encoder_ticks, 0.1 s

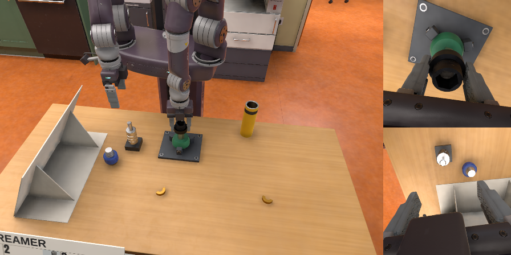R joints -24 2 28 117 0 33 -81, 327 -69 283, 0 0 -100, 97 26 0, 94. L joints -15 3 67 109 -9 1 41, 262 137 121, 0 0 -100, -31 95 0, 53. Torso joints 773. Base. Camera 978 395 893, -67 -20 -71, -29 96 1
1773,2073,2361,3384,2049,2420,1128,94,1882,2084,2814,3286,1951,2057,2517,53,773,0,0,2048

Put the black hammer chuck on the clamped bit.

1773,2073,2361,3384,2049,2420,1128,94,1883,2078,2837,3268,1948,2057,2520,43,773,0,0,2048
